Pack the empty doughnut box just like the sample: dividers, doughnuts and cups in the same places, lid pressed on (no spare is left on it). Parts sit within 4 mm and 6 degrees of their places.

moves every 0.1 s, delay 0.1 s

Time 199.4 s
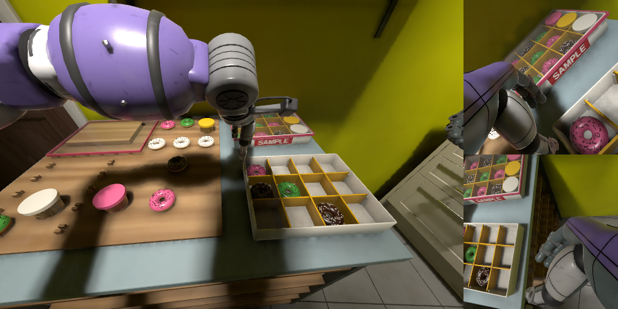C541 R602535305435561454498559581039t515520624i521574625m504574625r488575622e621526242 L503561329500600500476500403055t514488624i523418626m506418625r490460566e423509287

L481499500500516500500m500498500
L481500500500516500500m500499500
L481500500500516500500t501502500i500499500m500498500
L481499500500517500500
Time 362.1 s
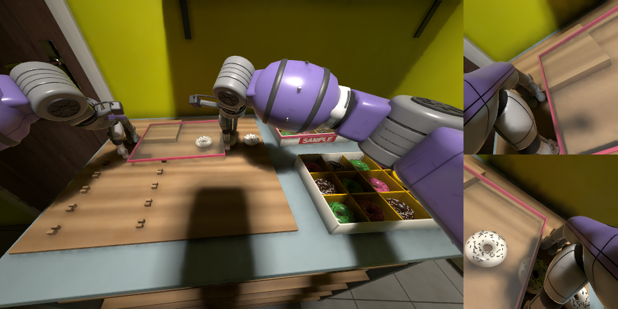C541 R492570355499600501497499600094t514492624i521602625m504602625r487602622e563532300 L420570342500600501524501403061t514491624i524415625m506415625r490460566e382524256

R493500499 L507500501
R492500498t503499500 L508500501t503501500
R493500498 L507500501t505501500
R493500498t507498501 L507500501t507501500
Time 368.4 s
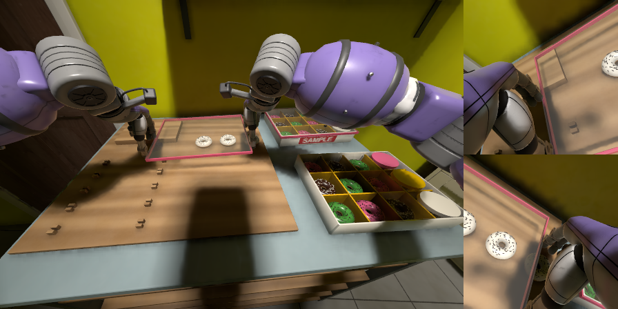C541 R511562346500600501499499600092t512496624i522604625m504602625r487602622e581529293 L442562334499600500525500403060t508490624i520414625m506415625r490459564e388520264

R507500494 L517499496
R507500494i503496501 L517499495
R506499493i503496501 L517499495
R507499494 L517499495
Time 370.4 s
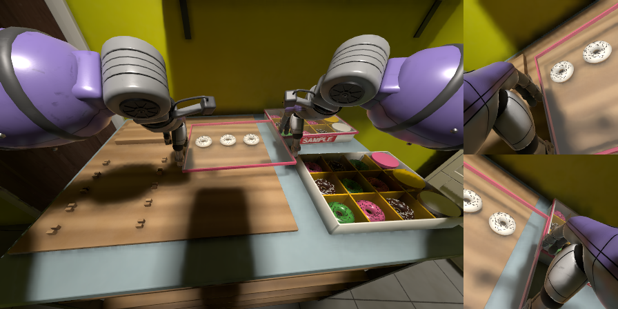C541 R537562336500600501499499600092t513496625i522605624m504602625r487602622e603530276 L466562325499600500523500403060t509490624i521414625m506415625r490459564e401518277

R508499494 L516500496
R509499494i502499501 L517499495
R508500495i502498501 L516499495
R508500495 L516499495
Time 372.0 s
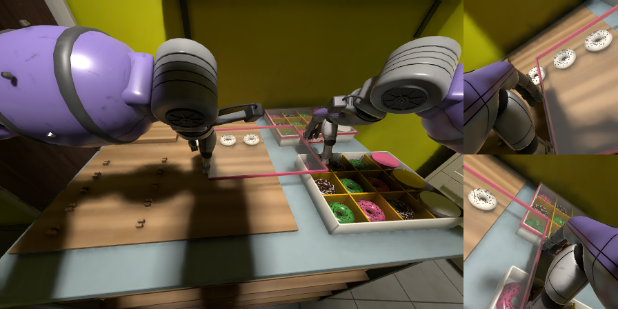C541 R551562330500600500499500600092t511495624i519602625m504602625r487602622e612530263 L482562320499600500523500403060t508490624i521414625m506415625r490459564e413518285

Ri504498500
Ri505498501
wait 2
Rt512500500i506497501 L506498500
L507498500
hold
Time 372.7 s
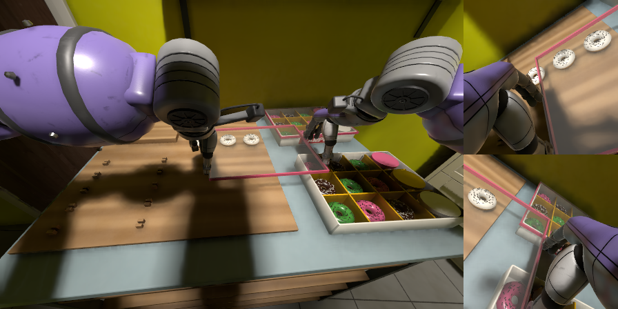C541 R551562330500600500500500600092t511495624i520602625m504602625r487602622e612530263 L482562320499600500523500403060t508490624i521414625m506415625r490459564e413518285

R494500498 L508499499
R495500497i506498501 L509499499
R496500497i507498501 L511499498
R498500497i507497501 L512499498
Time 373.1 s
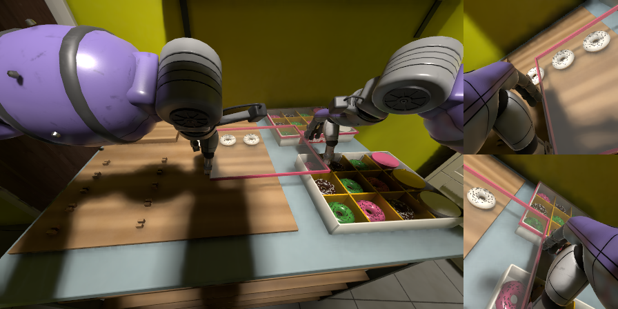C541 R552562330500600500500500600092t511495624i520602625m504602625r487602622e613530262 L483562319499600500523500403060t507490624i520414625m506415625r490459564e414517285

R499500496t513500501 L513499497
R500500495 L514499497
R501500495 L515499497
R502500494500499501500 L516499496
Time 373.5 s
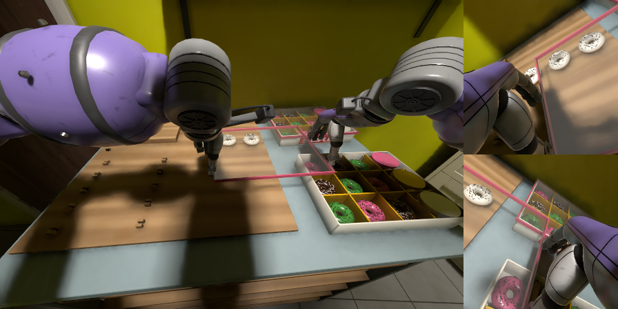C541 R555562329500600500500500600091t511495624i520602625m504602625r487602622e615530259 L486562318499600500523500403060t507490624i520414625m506415625r490459564e417517287

R503499493i507496501 L517498495
R504499494 L517498495
R505500494 L518499495
R506500494 L517499496
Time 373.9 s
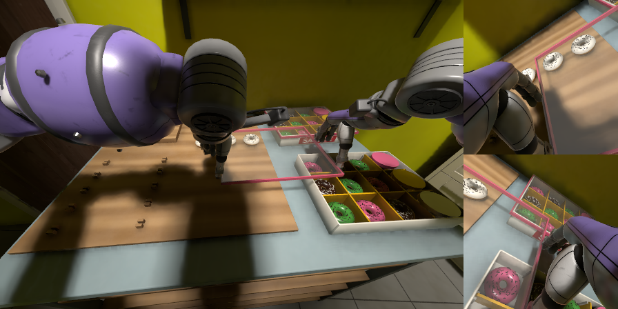C541 R559562327500600500501500600091t511495624i521602625m504602625r487602622e617530254 L490562316499600500523500403060t507490624i520414625m506415625r490459564e422517289

R506500494 L517499495
R506500494 L517499495
R506500494t512500500 L517499496501502499500
R507500494 L517498496
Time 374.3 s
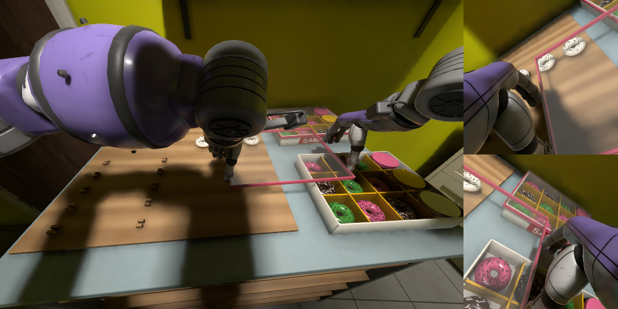C541 R565562325500600500501500600091t512495624i522602625m504602625r487602622e619530249 L495562314499600500523500403060t507490624i520414625m506415625r490459564e426517290

R507500494 L517498495
R506500494 L516499495
R506500494i504496501 L516499495
R507500494i504495502 L516499495
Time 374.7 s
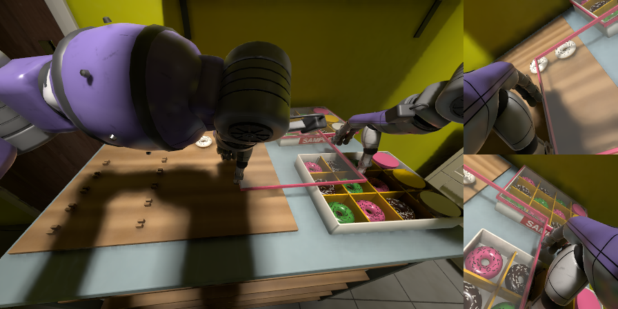C541 R570562323500600500500500600092t513495624i522601625m504602625r487602622e621529243 L500562312499600500522500403060t508490624i520414625m506415625r490459564e431517292

R508499494 L517499495
R508499494i503494502 L516499495
R507500494 L516499495
R508499493500500500500t509501501 L516499495
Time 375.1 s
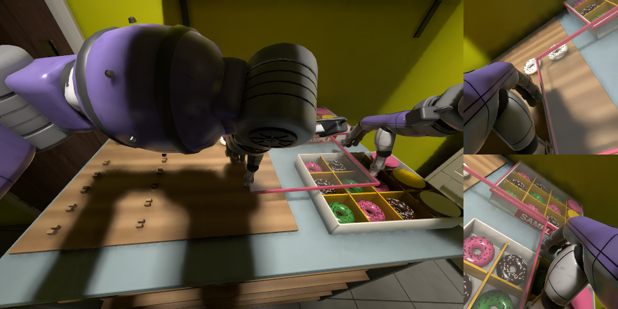C541 R575562321500600500500500600092t514494624i522600626m504602625r487602622e622529238 L505562310499600500522500402060t508490624i521414625m506415625r490459564e436517293

R508499493i503497501 L516499495
R508500494 L516499495
R508501495i502498501 L515499495500501499500
R508500494i502498500 L515499495
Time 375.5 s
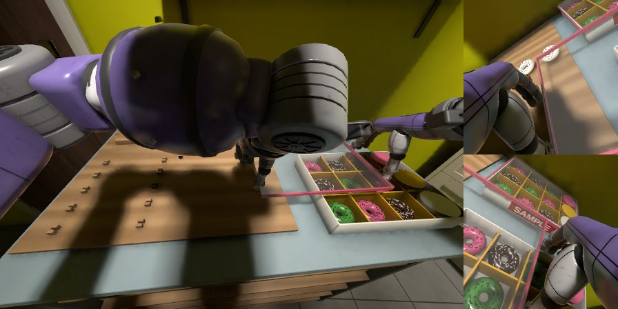C541 R580562318500600501501499600092t514493624i522599626m504602625r487602622e623528232 L510562308499600500522500402060t508490624i521415625m506415625r490459564e442517293

R508500494i502499500 L516499495
R508500494i502500500 L516499495
R508500495t508503500i502501500 L515499495
R508500495i503502499 L515499495
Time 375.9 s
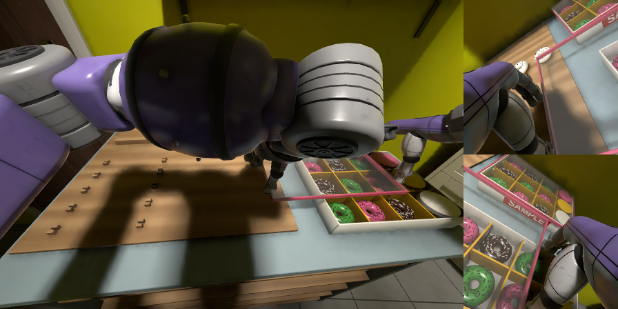C541 R585562316500600500501500600092t514493624i521599626m504602625r487602622e623527227 L515562306499600500522500402060t509490624i522415625m506415625r490459564e447517294

R509500495 L515500496501501499500
R509500494500500501500i502501500 L515500496
R509500494i502502499 L515500495
R509500494 L515499494
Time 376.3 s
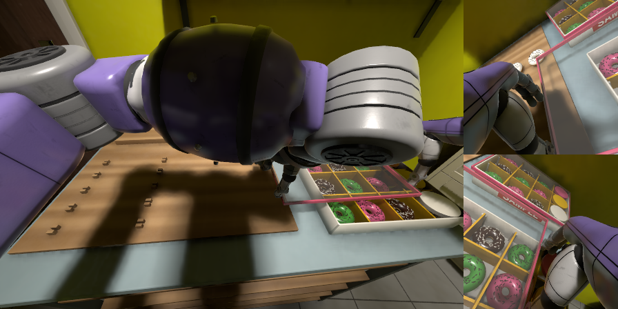C541 R591562314500600501501499600092t514494624i521601626m504602625r487602622e623526222 L520562304499600500521500402060t509490624i522415625m506415625r490459564e452517294

R509501495i502501499 L515499495
R509501495t507501501i502502499 L515499495
R509500495i502502499 L515499495
R509500495i502502498 L515499495
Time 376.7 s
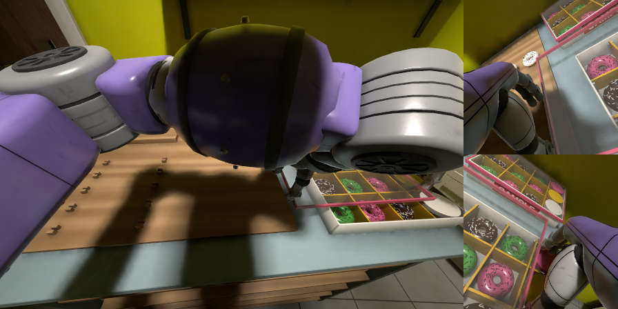C541 R596562312500600501501499600092t514494624i521600626m504602625r487602622e623526218 L525562302499600500521500402061t510490624i522415625m506415625r490459564e458517293

R509500495i502503498 L515499496500501499500
R509500494i502505497 L515499496
R509500495i502506497 L515500495
R509500495i503507496 L515500495
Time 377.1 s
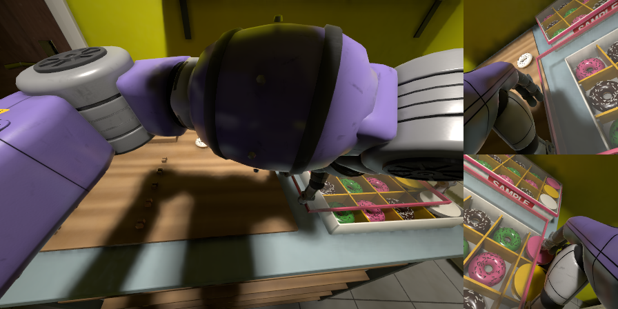C541 R601562310500600500501500600092t514494624i521601626m504602625r487602622e623525214 L530562300499600500520500402061t510490624i522415625m506415625r490459564e463517292

R509500495t507501500i503507496 L514499495
R509500495t507500500i503506496 L514499495
R509499495i502505498 L514499495
R508499496i502501500 L514499495
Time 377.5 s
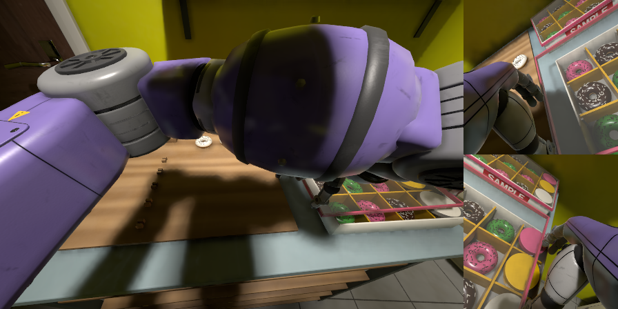C541 R606562308500600500500500600091t513498624i522606622m504602625r487602622e622525211 L535562298499600500521500402061t511490624i522415625m506415625r490459564e468517291

R507500496i501499501 L513499496
R506500496i501499501 L512499496
R504500497i501500501 L511499496
R502500497i501500501 L511499497
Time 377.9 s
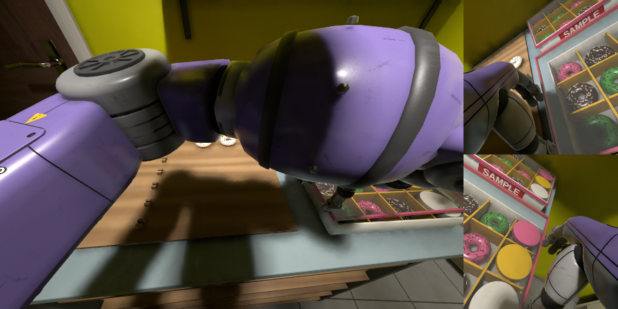C541 R610562306500600500500500600091t513497624i521605623m504602625r487602622e622524209 L539562297499600500520500402061t511490624i522415625m506415625r490459564e472517290

R501500498i502499501 L510500498
R499500497500501501500i502498501 L509500498
R498500497t508499500 L508499499
R496500498i503498501 L507499499
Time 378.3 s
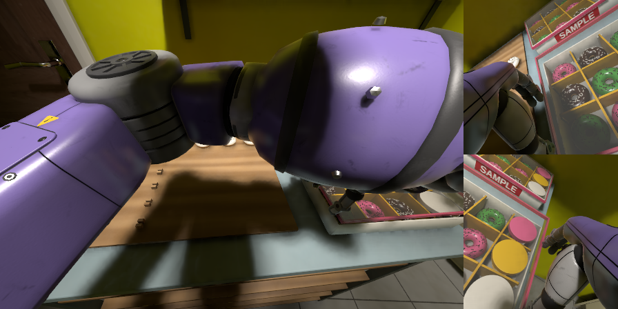C541 R612562305500600500501500600091t511496624i520604624m504602625r487602622e622524207 L542562296499600500521500402060t509490624i522415625m506415625r490459564e475517289

L507499499
R494501500i504497501
hold
Ri505497501
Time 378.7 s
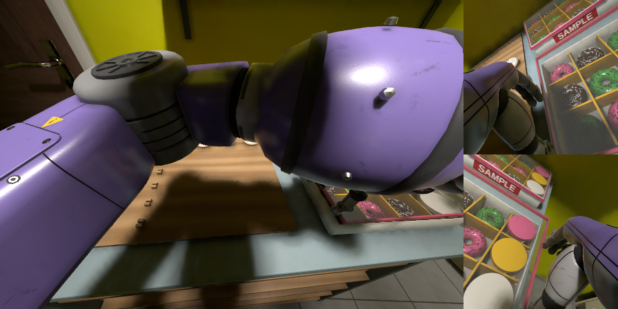C541 R612562305500600500502500600091t510496624i519603625m504602625r487602622e622524207 L543562296499600500521500402060t508490624i521415625m506415625r490459564e475517289

hold
Ri505497501
R494499500i506497502
hold
Rt510499501i506496502
R494501500 L505499500
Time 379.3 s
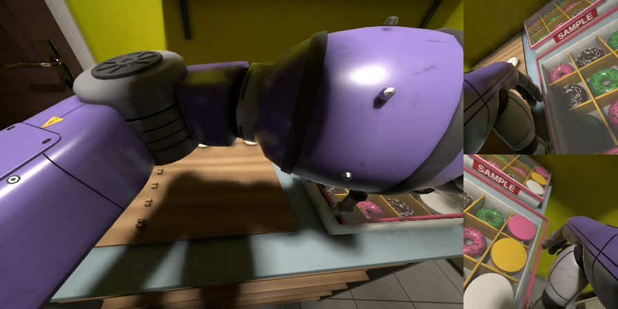C541 R612562305500600501502499600091t510495624i520602625m504602625r487602622e622524207 L543562296499600500521500402060t508490624i521415625m506415625r490459564e475517289

R493501500
Ri506497501
R492501499t511500500 L506500500
R492502499i507496501
R492503500 L505501500
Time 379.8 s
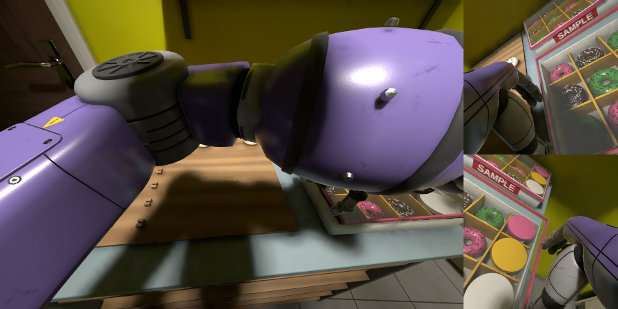C541 R612562305500600501503499600091t510496624i520602625m504602625r487602622e622524207 L543562296499600500521500402060t507490624i520415625m506415625r490459564e476517289

R492503500 L505502500
R492504500 L505502501501502499500
R492504500 L505500500501502500500
R491505500500498502500i507496502 L505500500
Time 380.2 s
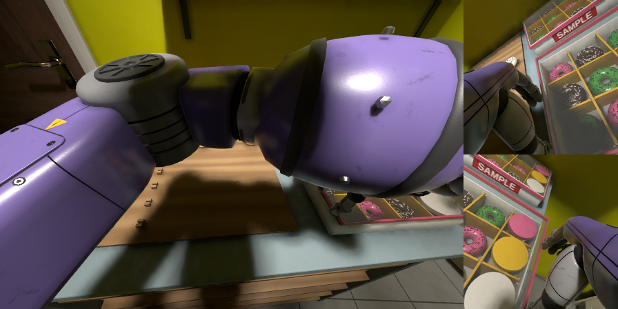C541 R612564305500600501503499600091t510496624i520602625m504602625r487602622e622524207 L543563296498600500520501402060t507490624i520415625m506415625r490459564e476518289

R492504500t511500501i508496502 L505501500500501499500
R492503500 L505502500
R492503499500499501500
L506500500
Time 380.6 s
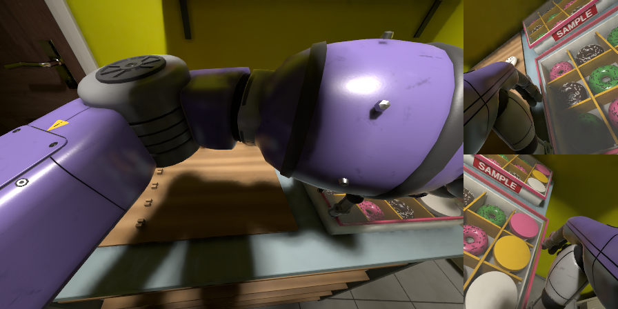C541 R612565305499600501503499600091t511495624i521601626m504602625r487602622e621524206 L542564296498600500520501402060t507490624i520415625m506415625r490459564e476518289

R492501499 L506500500
hold
Rt512501501
Ri508497501
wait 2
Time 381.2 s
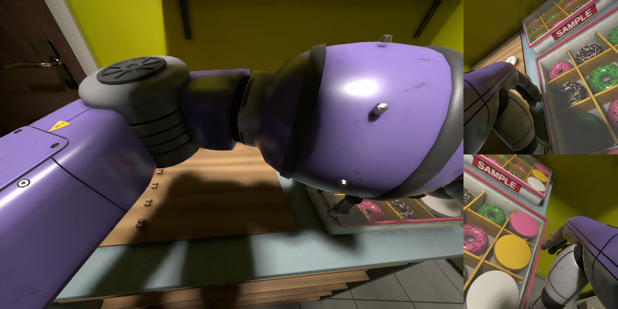C541 R612565305499600501504499600091t511495624i521602626m504602625r487602622e621524206 L543564296498600500520501402060t507490624i520415625m506415625r490459564e476518289

Rt512500500
R492501500i508496501
L505500499
R492502500i508496500
Ri508498500 L506500500
R492503500i508498499 L506500501
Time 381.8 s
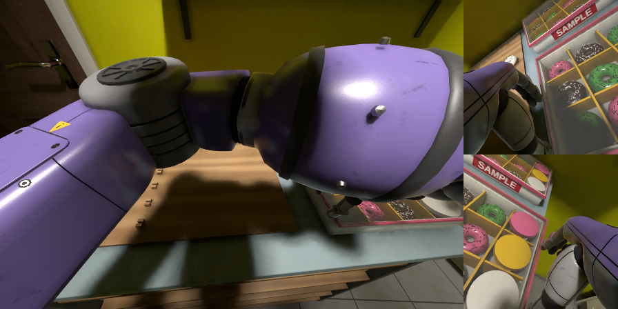C541 R612565305499600501503499600092t511494623i521600626m504602625r487602622e621524206 L542565296498600500520501402060t507490624i520415625m506415625r490459564e476519289

R492503500i508499499 L506501500501501499500
R492503499i508499499
R492502499 L506501500
R492502500
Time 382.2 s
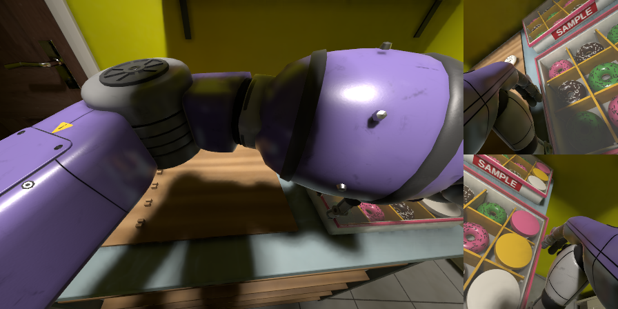C541 R612566304499600501503499600091t511496624i522602624m504602625r487602622e621524206 L542566296497600501521501402060t507490624i520414625m506415625r490459564e476519289

R492502500i507498501 L506501500
R492502500
R492503500500498502500i507497502
L506499499500501499500
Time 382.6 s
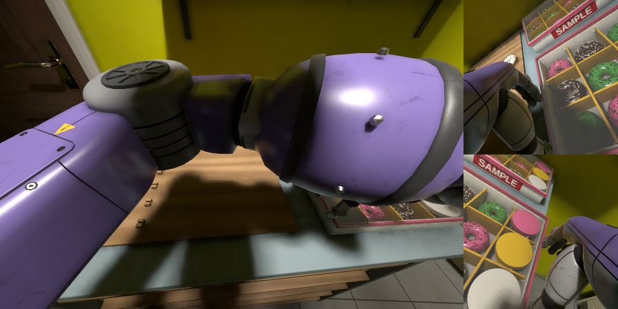C541 R612567305499600501503499600091t511496624i522603625m504602625r487602622e621524206 L542566296497600501521501402060t507490624i520414625m506415625r490459564e476519289

hold
Ri506496501
R492502500i506495501
hold
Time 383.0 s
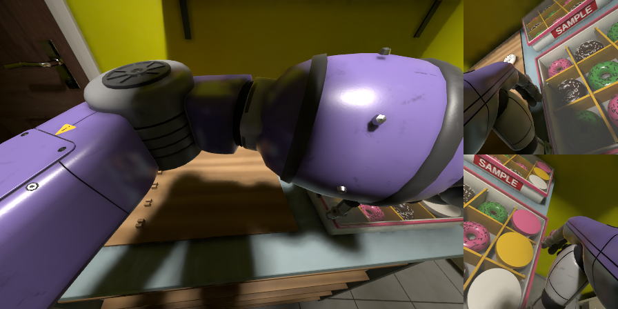C541 R612567305498600501503499600091t511496624i522603625m504602625r487602622e621524206 L542566296497600500521501402060t507490624i520414625m506415625r490459564e476519289

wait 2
Ri506496502
R492501500
L506499500
R492502500 L506500500
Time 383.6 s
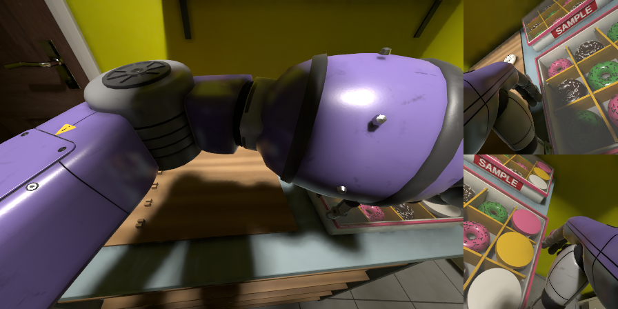C541 R612567305498600501503499600091t511496624i522603625m504602625r487602622e621524206 L542566296497600500521501402060t507490624i520414625m506415625r490459564e476519289

Ri505495501
R493502500 L506501500
R492502499
R492503499 L506501500
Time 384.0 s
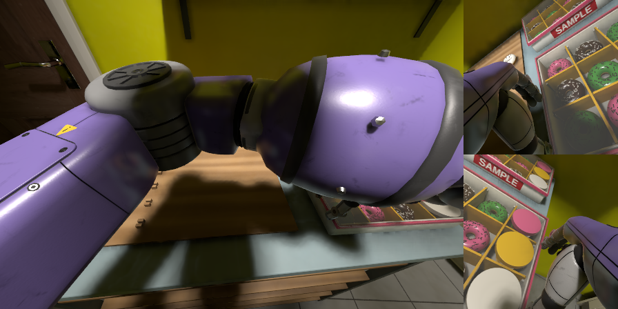C541 R612568305498600501503499600091t511496624i521601625m504602625r487602622e621524206 L543567296497600500521501402060t507490624i520414625m506415625r490459564e476520289

Ri506496502
R493502500 L506501499
R493503500
L506501500
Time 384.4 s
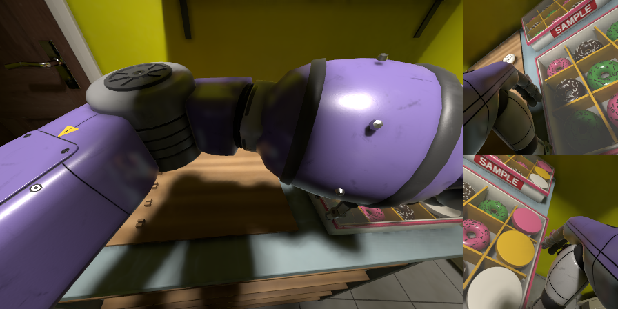C541 R612568305498600501503499600091t511496624i521602625m504602625r487602622e621524206 L543567296497600500521501402060t507490624i520414625m506415625r490459564e476520289

L506501500
R492503500
Ri506495502
hold
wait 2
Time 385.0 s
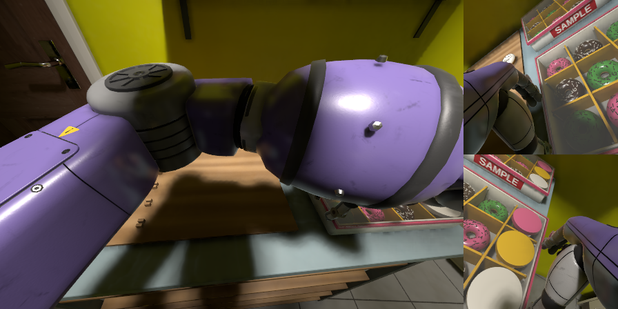C541 R612568305498600502503498600091t511495624i521601626m504602625r487602622e621524206 L543567296497600500521501402060t506490624i520414625m506415625r490459564e476520289

hold
R493503500499498501500
Ri506496501
hold
Ri506496500
Rt511501501i506497500
R492503499i506497500
Ri506499499
R491504499i507500499 L507502500
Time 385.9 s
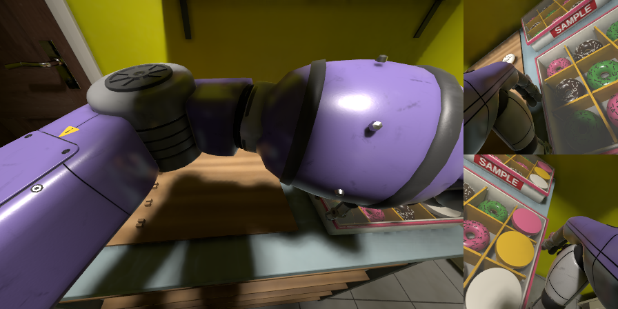C541 R612568305498600502503499600092t511494624i521601626m504602625r487602622e621524206 L543567296497600500521501402060t506490624i520414625m506415625r490459564e476520289

Ri507502498
Ri507503498 L507502500
R491505499i508504498 L507503500
Ri508504497
R491506500i508504497 L507503499
R491506501499498501500i508504497 L507504500
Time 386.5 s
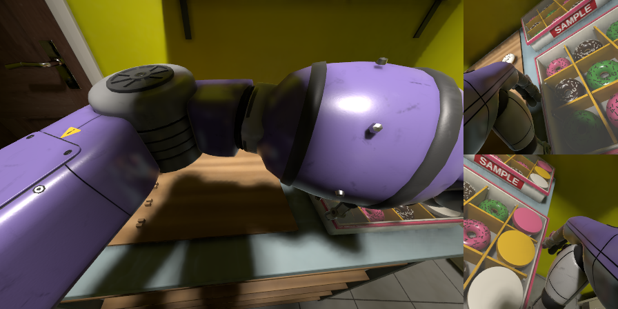C541 R612569305498600501503499600091t511496624i521604624m504602625r487602622e621523206 L543568296497600501521501402060t506490624i519414625m506415625r490459564e477520289

Ri508503499 L507504500
Ri508502500
Ri508499501
Ri508499501
Ri508499501
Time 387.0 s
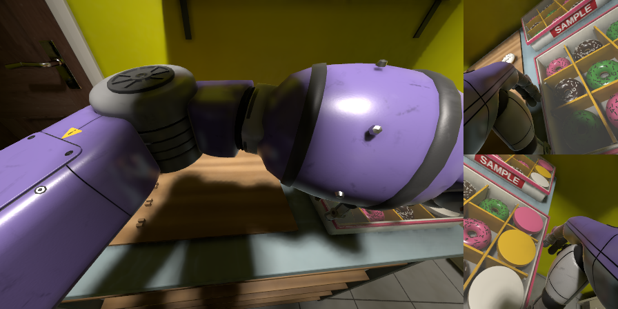C541 R612569305498600501503499600091t510497624i521605624m504602625r487602622e622523207 L543568296497600501521501402060t506490624i519414625m506415625r490459564e477520289

Ri508498501 L508503500
Ri508498502
Rt513498500i508497502
hold
R491505500i508496501
hold
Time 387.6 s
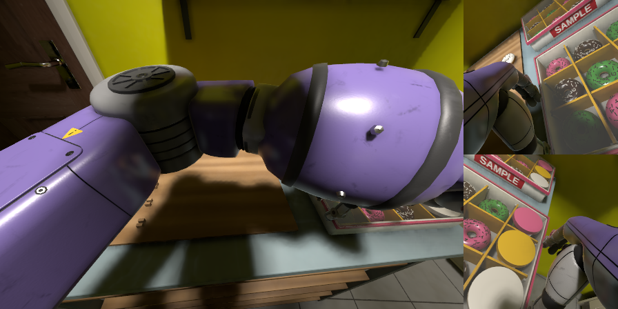C541 R612569305498600501503499600091t510497624i521604625m504602625r487602622e622523206 L543568296497600501521501402060t505490623i519414625m506415625r490459564e477520289

Ri508496501
Ri508496501 L507503499
L506503499
R492505499i508496501
R492504499 L506502500
R492503499i508496501 L506501500
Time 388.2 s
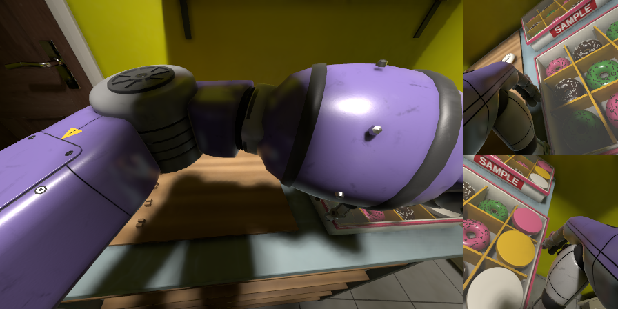C541 R612569305498600501503499600091t510496624i521602625m504602625r487602622e622523206 L543568296497600501521501402060t505490623i519414625m506415625r490459564e477520289

R492503500 L506500499
R492502500 L506500499
Ri508497500 L506500500
R492501499i508497500 L505499500
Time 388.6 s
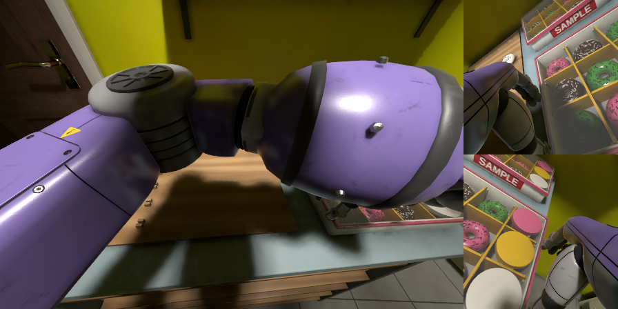C541 R612568305498600501503499600091t511495624i521601626m504602625r487602622e621523206 L543567296497600500521501402060t505490624i519414625m506415625r490459564e477520289

R492500499i508498499 L505498499
R492500499i508500499 L506498499
R492499499i508500499 L506498500
L506497500
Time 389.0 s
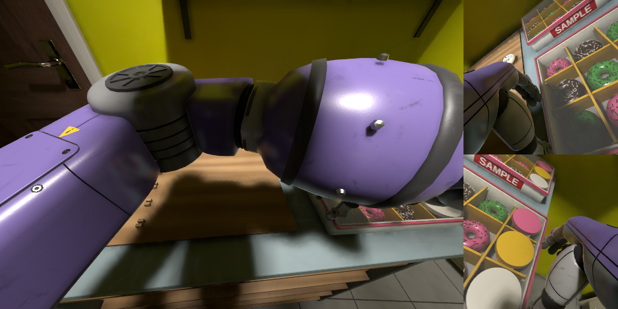C541 R612568305498600501503499600091t511496624i522603624m504602625r487602622e621523206 L543567296497600500521501402060t506490624i519414625m506415625r490459564e477520289

Ri508499500
R492500500
Ri507498501
hold
R492500501i507497502
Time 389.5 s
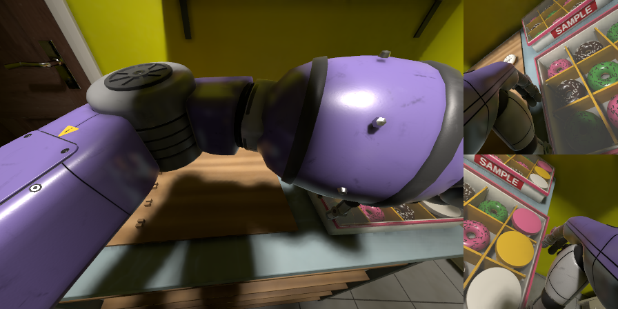C541 R612568305498600500503500600091t512497624i522604624m504602625r487602622e621523206 L543566296497600500521501402060t506490624i519414625m506415625r490459564e477520289

hold
hold
Ri506496501
hold
Ri506496501
